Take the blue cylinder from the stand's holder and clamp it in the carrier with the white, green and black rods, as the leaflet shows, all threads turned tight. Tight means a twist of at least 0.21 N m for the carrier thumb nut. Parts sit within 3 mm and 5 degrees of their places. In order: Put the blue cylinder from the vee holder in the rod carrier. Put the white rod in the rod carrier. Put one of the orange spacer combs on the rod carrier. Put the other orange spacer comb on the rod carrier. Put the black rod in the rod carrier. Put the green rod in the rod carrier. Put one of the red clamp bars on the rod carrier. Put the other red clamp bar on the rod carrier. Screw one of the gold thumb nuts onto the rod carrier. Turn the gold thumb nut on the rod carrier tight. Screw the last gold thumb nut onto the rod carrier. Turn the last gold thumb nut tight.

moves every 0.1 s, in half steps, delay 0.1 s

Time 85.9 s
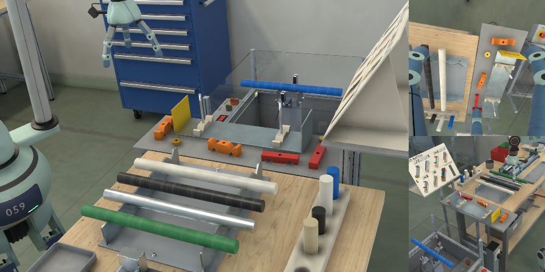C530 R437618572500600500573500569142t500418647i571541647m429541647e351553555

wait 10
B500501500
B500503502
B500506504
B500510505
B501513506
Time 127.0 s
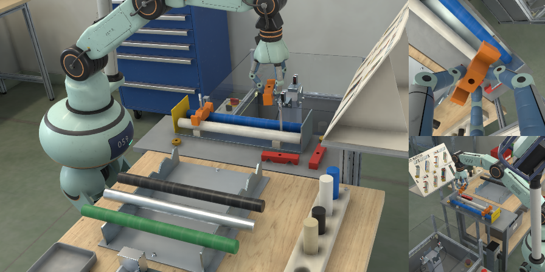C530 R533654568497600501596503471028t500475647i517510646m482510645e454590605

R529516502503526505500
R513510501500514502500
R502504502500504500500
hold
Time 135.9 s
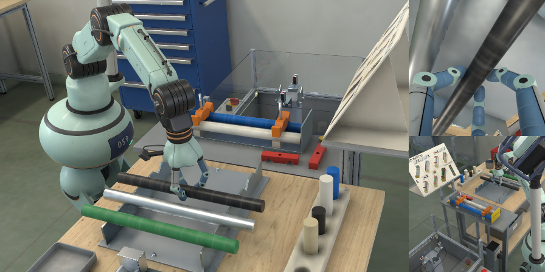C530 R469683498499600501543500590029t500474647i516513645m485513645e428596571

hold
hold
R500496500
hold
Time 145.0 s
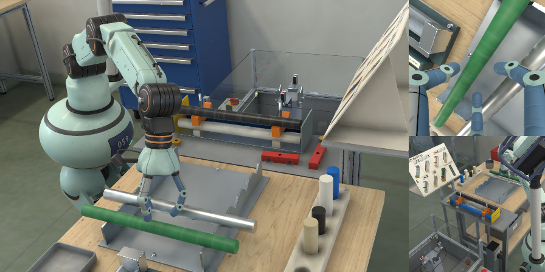C530 R453676469485594470541534585058t500463647i532518647m468519646e425602565

R494534489
R497518495
hold
hold
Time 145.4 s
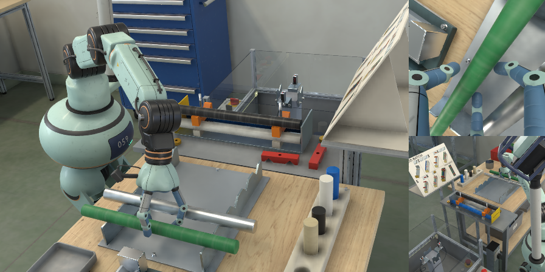C530 R452684467485594470541534585058t500463647i532518647m468519646e425606563

Rt500506500i495497500m505497500
Rt500512500i490494500m510494500
Rt500512500i490494500m510494500
Rt500513500i490494500m510494500
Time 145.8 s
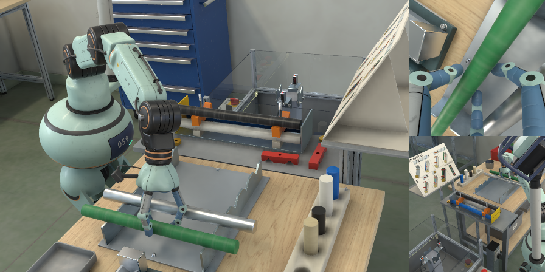C530 R452684467485594470541534585044t500471647i526515647m474515646e425606563

Rt500500499i489494500m510494500
Rt500505498i497497499m503497499
R500500500502500500500t500510495i491493495m508494495
Rt500517494i487490491m513491492
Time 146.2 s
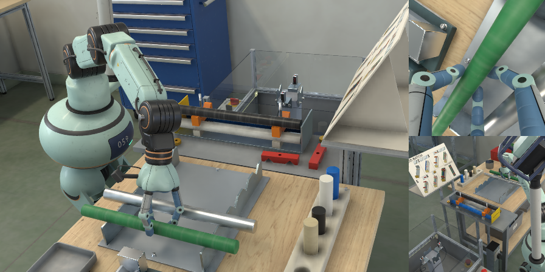C530 R452684467485594470541534585035t500472647i520513647m480513647e425606563

Rt500518493i485489491m515489491
Rt500518493
hold
R500498500
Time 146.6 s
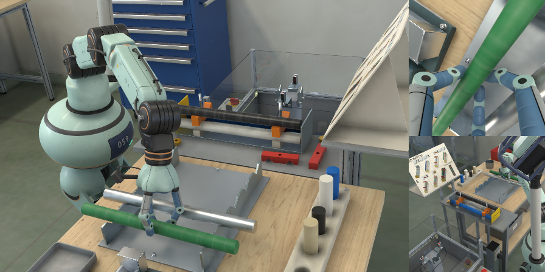C530 R452684467485594470541533585027t500474647i514513644m486513644e425607562

hold
R500496500
R500478500
R500456500
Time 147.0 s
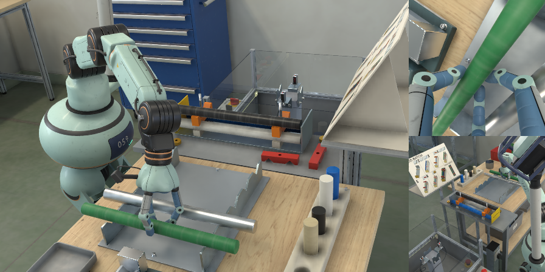C530 R452683467485594470541533585027t500474647i513513644m486513644e425607562

R500440502
R501430504
R504416509
R508406521498498498500
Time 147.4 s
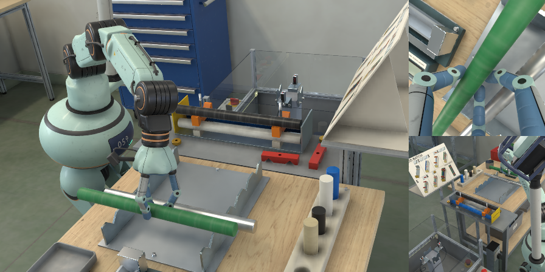C530 R453670467485594470541533585026t500474647i513513644m487513643e424603564

R521412549500500498500
R534424575503500497500
R547446594505500497500
R551468606507500496500
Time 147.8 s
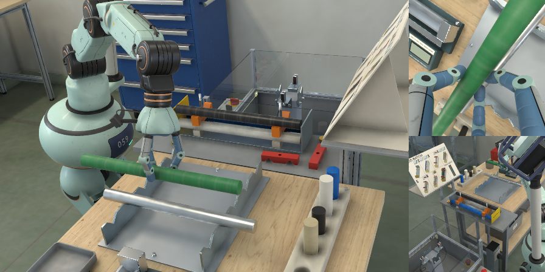C530 R458652479487595470541532585026t500474647i513513644m487513643e424590572

R554484611509500496500
R554494611511500496500
R555498613511500496500
R554498611509500496500
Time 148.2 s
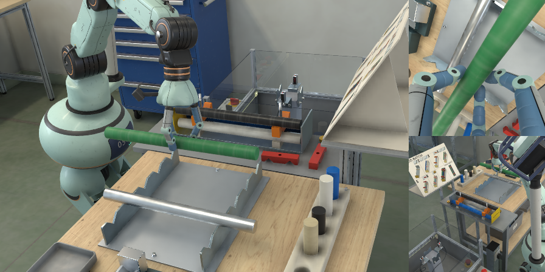C530 R469650503490597476542526587026t500474647i513513644m487513643e426577586

R554498611509500496500
R554500611509500496500
R554500611511500496500
R554500611511500496500
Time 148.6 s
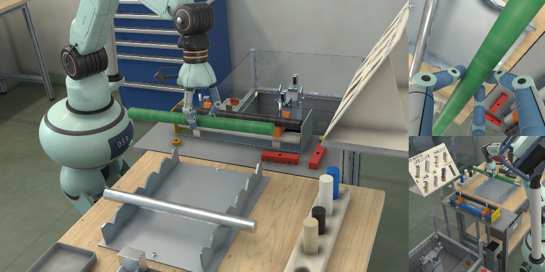C530 R481649527493598482543519588026t500474647i513513644m487513643e427569599

R554498611509500496500
R554498611509500496500
R552498612511500496500
R554500611511500496500
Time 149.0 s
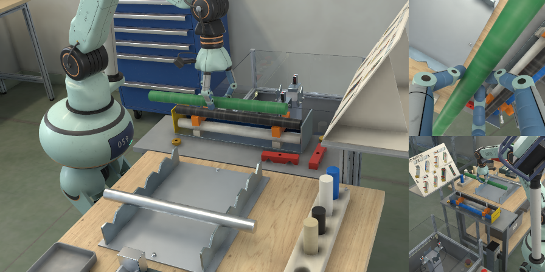C530 R492649551496599488543512589026t500474647i513513644m487513643e427565608

R555502613509500496500
R554506609509500496500
R553518607509500496500
R550534600509500496500
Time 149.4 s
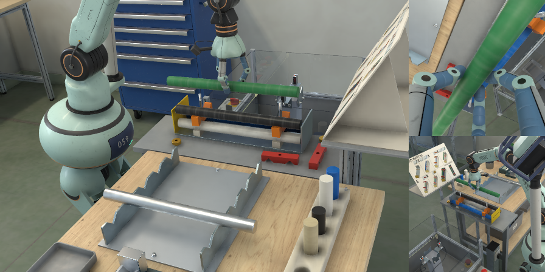C530 R504651576499600495544505590026t500474647i513513644m487513643e429564616

R539554578507500496500
R528566555505500497500
R514562530
R504544509
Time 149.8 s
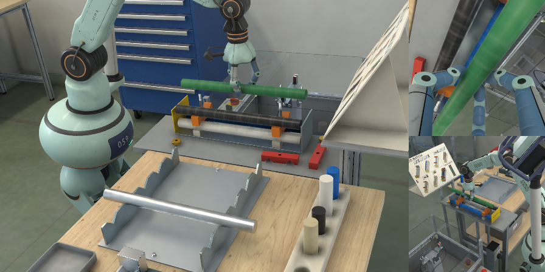C530 R511663591500600499544501590026t500474647i512513644m487513643e435566619

R498526502
hold
hold
hold
R502516498502500500500
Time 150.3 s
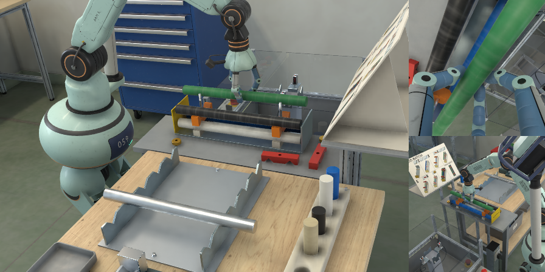C530 R511667592501600499544500590026t500474647i512513644m487513643e437567619

R502532498
R502540498502498502500
R500536500
R500528500500500500500
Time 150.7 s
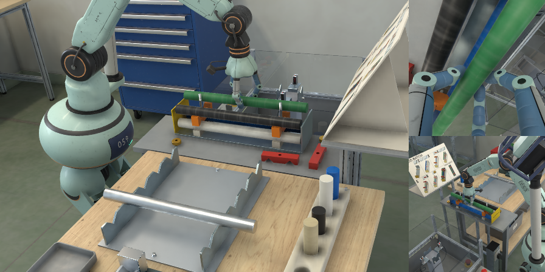C530 R512673592500600501543499590026t500474647i512513644m487513643e439569618

R500520500i492491494m508492495
R500510500t500511495i497495497m503495498
Rt500500499i508501502m492501502
Rt500492500i516506504m484506504
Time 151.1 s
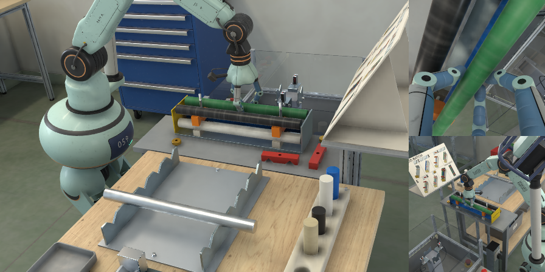C530 R512678592500600501543499590025t500474647i512513643m488513643e441571617

Rt500491500i517506503m483506503
Rt500492500i515503502m485504502
Rt500497500i507500501m493500501
Ri502499500m498499500
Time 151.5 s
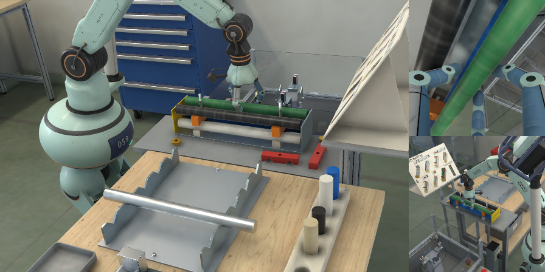C530 R512678592500600501543499590055t500465647i530518647m470518647e441571617

Rt500501500
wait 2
R500480500
R500458500
R501438496500498500500
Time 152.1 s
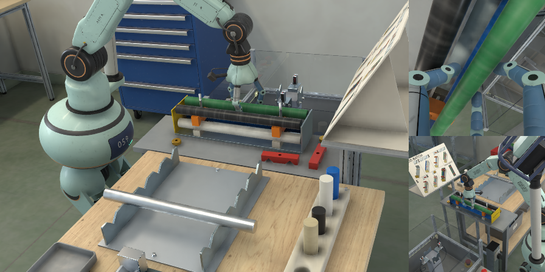C530 R512675592500600501543499590054t500465647i530517647m469517646e439570617

R504428489500494500500
R515432466500484500500
R528444439500472500500
R539468414500462502500
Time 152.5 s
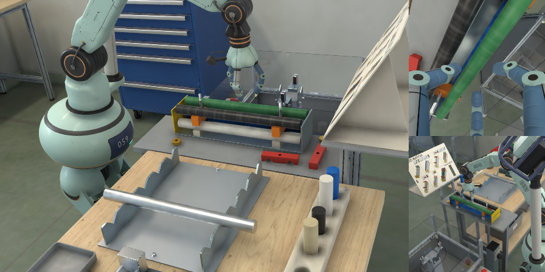C530 R513662588501600500538499593054t500465647i530517647m469518646e437568617

R546486400500456502500
R545496405498458500500
R541500412498460500500
R531502432498470500500
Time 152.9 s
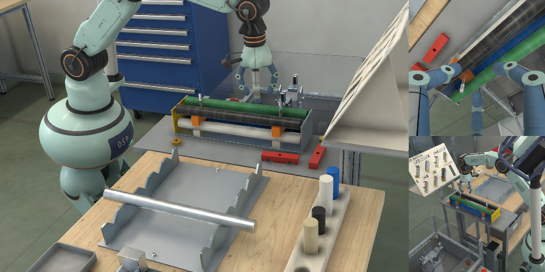C530 R522657569500600501509499600054t500465647i530517647m469518646e446579608

R519504455500480498500
R510502479500490498500
hold
R500500500
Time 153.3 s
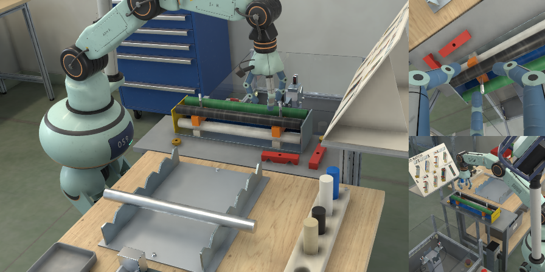C530 R527658559500600501492499600054t500465647i530517647m469518646e452590601

hold
R500498500
R502484500e502486500
R503466497e502460500
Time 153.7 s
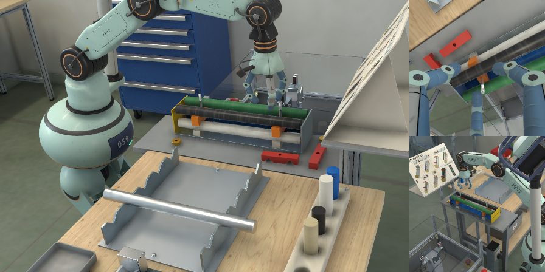C530 R527657559500600501492499600054t500465647i530517647m469518646e452590601

R505456497500500498500e502436500
R505464497e502434500
R500482500500500502500e502452500
R495498503
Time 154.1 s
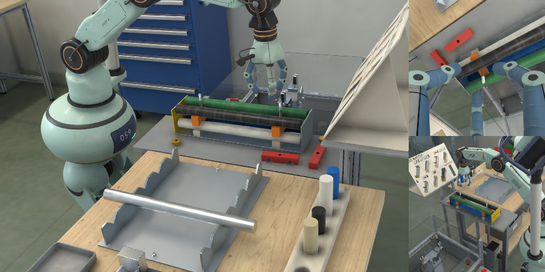C530 R528649558501600500492500600054t500465647i530517647m469518646e452579601

R493506504
R495502503
hold
hold
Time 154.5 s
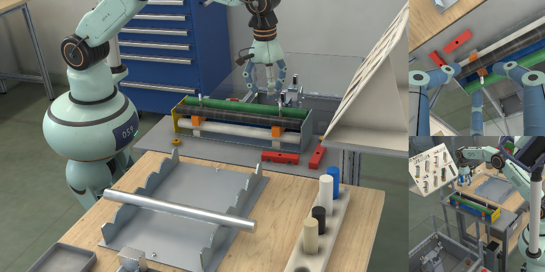C530 R527649559500600501492499600054t500465647i530517647m469518646e452576601

B502500500
B511499500
B523499500
B529499500
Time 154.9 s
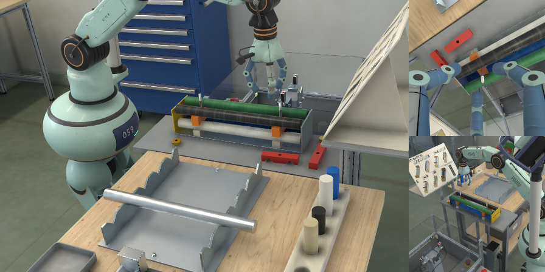C530 R528648558500600500492500600054t500465647i530517647m469518646e453576600

B524499500
hold
hold
hold
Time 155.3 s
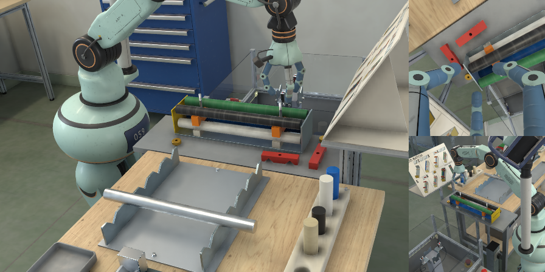C530 R538650553499600501492499600054t500465647i530517647m469518646e462576596

hold
hold
hold
hold
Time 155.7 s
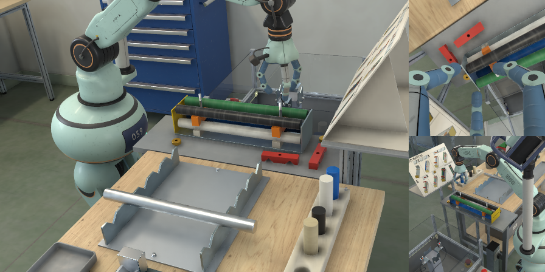C530 R537649554500600501492499600054t500465647i530517647m469518646e461576596

hold
hold
hold
R512514489500500498500i499500500m501500500
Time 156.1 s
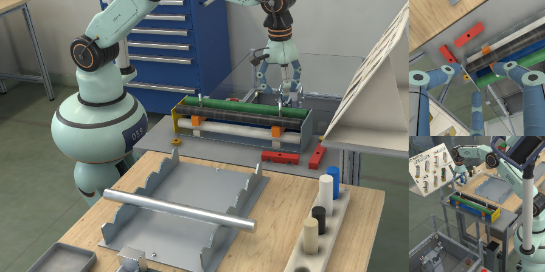C530 R536649554500600501492499600054t500465647i530517647m469518646e461576596

R524528479497500495500
R540546465496500491500
R552558454494500489500
R557566451493500487500
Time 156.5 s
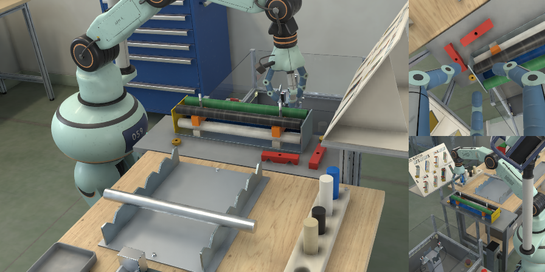C530 R542654549503600499492501600054t500465647i530517647m470518646e465581593

R557568451493500487500
R547562459494500489500
R533556473496500491500
R521554485
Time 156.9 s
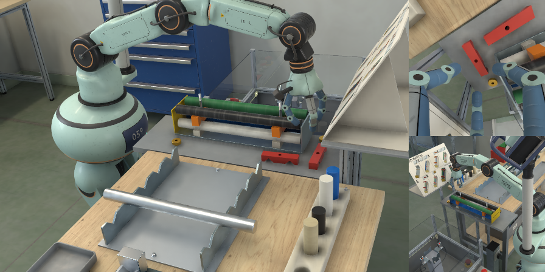C530 R553668540511599495492506600053t500465647i530517647m470518646e472599588

R511552494
R507546496
R505536497
R503520497
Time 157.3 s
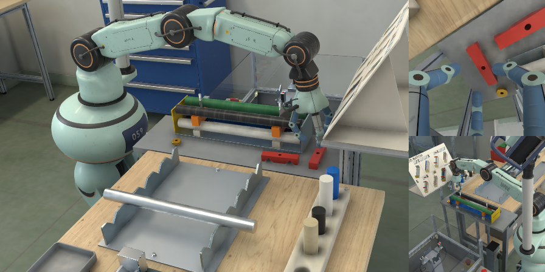C530 R556679537513599494493507600053t500465647i530517647m470518646e474607586

R500508500
hold
hold
R502514500i501500500m499500500
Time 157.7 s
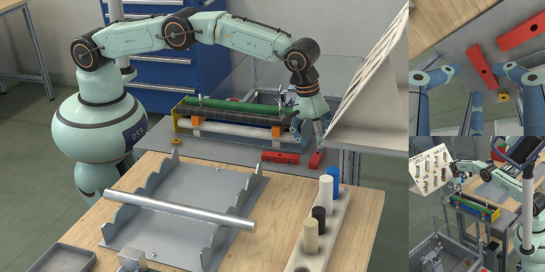C530 R556682537514599494493507599053t500465647i530517647m470518646e474609586

R504528499498500500500
R504536499
R504534499
R502534500500500498500
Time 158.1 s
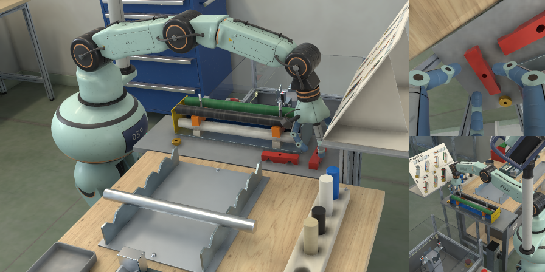C530 R557687537513599493493508599054t500465647i530517647m470518646e475611586

R504528499
R502518500
hold
hold
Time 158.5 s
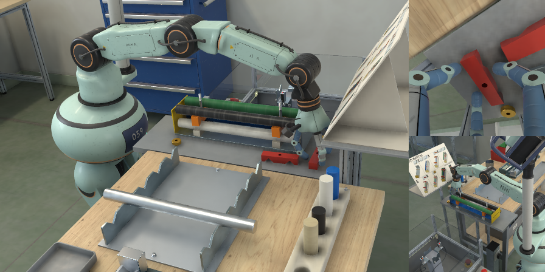C530 R557693537514599493493508599054t500465647i530517647m469518646e475614585

Rt500506500i495497500m505497500
Rt500512500i490494500m510494500
Rt500512500i490494500m510494500
Rt500512500i489494500m510494500
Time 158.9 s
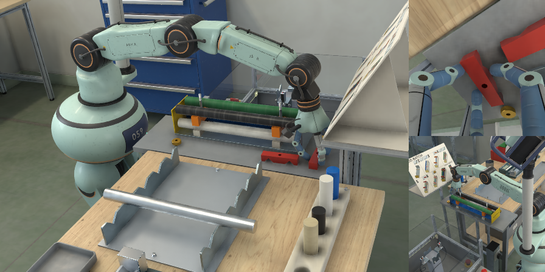C530 R557693537514599493493508599040t500473647i525514647m475514647e475614585

Rt500503500i495497500m506497500
Rt500502498i495497497m504499498
Rt500505496i490494494m507498496
Rt500507496i488493493m509497495
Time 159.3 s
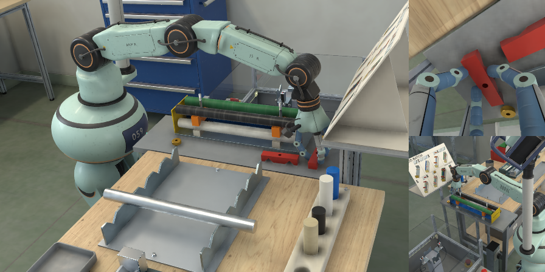C530 R557693537514599493493508599031t500477646i522512647m480511647e475614585

Rm508498496
Rt500507498i487492494m508498497
Ri488492495
hold
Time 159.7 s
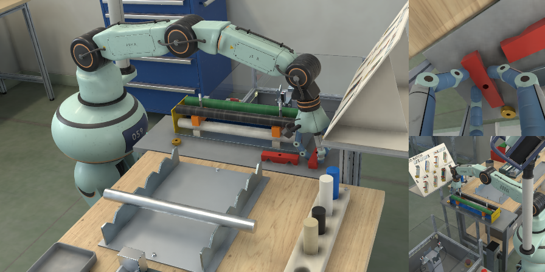C530 R557693537514599493493508599028t500480645i521513646m482509645e475614585

Rm508499498
R500496500
R498478500
R498454500500500498500t500505498i488491494m507501498
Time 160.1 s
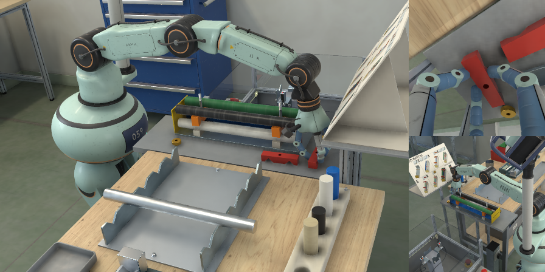C530 R557692537514599493493508599027t500480645i522513647m482509645e475614585

R496432501
R497416503500500498500
R497410503
R497410503498500498500
